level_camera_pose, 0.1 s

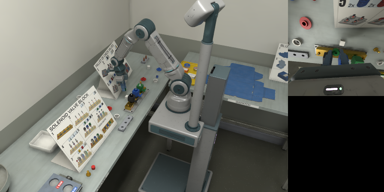R -127 1036 1470, 17 99 -3, 16 0 99, 25. Base. Camera 1148, 1 60 80, 100 -1 0
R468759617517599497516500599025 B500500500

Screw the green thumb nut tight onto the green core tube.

R480753626517598505474500597013
